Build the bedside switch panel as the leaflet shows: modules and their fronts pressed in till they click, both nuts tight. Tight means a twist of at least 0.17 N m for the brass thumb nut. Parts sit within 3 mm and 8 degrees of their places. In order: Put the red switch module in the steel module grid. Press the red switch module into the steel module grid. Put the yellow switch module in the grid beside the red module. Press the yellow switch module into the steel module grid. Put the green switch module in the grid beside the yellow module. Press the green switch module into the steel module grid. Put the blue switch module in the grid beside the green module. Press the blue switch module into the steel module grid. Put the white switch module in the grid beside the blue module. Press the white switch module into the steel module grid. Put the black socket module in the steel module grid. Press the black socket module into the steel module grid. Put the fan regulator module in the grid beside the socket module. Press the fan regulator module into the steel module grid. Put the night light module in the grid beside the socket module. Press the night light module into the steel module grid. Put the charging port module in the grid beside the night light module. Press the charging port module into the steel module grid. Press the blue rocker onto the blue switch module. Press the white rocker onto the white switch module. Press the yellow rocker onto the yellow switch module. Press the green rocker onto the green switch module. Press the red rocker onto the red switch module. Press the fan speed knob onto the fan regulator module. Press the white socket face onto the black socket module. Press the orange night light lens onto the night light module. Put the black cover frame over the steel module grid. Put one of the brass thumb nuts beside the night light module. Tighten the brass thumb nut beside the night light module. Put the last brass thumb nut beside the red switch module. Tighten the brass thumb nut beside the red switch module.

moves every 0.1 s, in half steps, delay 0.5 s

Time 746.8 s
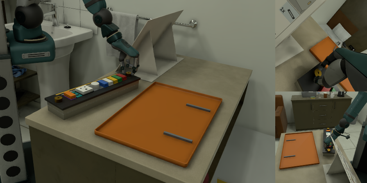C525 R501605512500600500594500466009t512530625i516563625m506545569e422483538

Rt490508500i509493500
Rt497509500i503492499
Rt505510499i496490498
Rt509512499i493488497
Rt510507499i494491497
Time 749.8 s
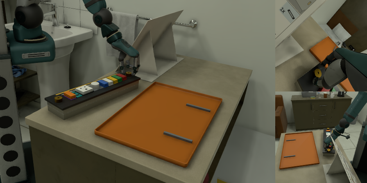C525 R501605512500600500594500465015t514526624i516568625m506544573e422483538

Rt501515496i501489497m500500497
Rt502516495i502488496m500500497
Ri502487496m500500497
Rt502515496m500500497
Rm500500497
Rm500500497
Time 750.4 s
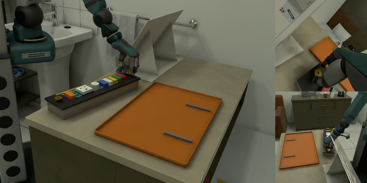C525 R501605512500600500594500465010t515529625i515564625m506543574e422483538

hold
Rm500500497
hold
Rm500500497
hold
hold
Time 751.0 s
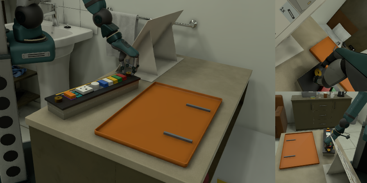C525 R500605512500600500594500465009t515530625i515564625m507544568e422483537

Rm500501499
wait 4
Rt501508498i501492498m500500501
Rt500497500i500503500m500500502
Rt498495500i501505500m500500503
Rt494497500i506503500m500500503
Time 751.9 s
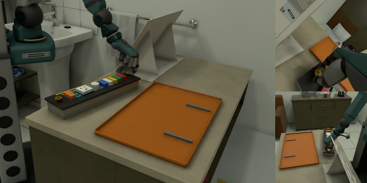C525 R500605512500600500594500465009t515530625i515564625m507544563e422483537

Rt488502500i511499500
Rt486506500i513494500m500500502
Rt490508500i509493500
Rt499510500i502491499m500500502
Rt508513499i496488497
Rt511514498i493486496
Rt512508499i494490497
